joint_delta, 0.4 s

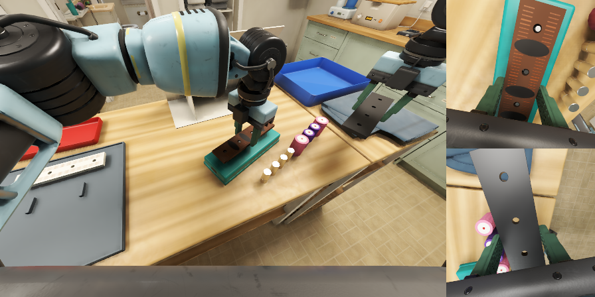R joints 139 58 -91 89 99 -103 -100, 540 -388 146, 0 0 -100, -75 -66 0, 55. L joints 136 0 -98 75 -74 86 25, 514 -65 76, 0 0 -100, -75 -66 0, 49. Torso joints 329. Base. Head 0 51. Camera 215 0 384, 63 0 -77, 0 -100 0

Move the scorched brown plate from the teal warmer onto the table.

R500500500500500500500490 L520497516487515524494490
